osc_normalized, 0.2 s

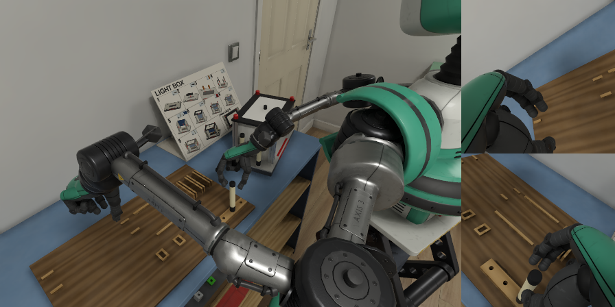R 283 347 1018, -23 26 -94, 74 67 0, 32, tips 15 24 124, 24 70 125, 7 71 125, -10 40 66, -21 39 60. L 239 671 1132, 1 0 -100, -86 -51 -1, 32, tips 15 -23 125, 24 -70 125, 7 -71 125, -10 -40 66, -21 -39 59. Base. Camera -204 629 1554, 69 -39 -60, -50 -87 -1

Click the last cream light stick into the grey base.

[0.000, 0.000, 0.000, 0.000, 0.000, 0.000, 0.69, 0.005, 0.061, 0.000, 0.000, -0.061, 0.000, 0.000, -0.062, 0.000, 0.000, 0.000, 0.000, 0.000, 0.000, 0.000, 0.000, 0.000, 0.000, 0.000, 0.000, 0.000, 0.32, 0.000, 0.000, 0.000, 0.000, 0.000, 0.000, 0.000, 0.000, 0.000, 0.000, 0.000, 0.000, 0.000, 0.000, 0.000, 0.000, 0.000, 0.000]
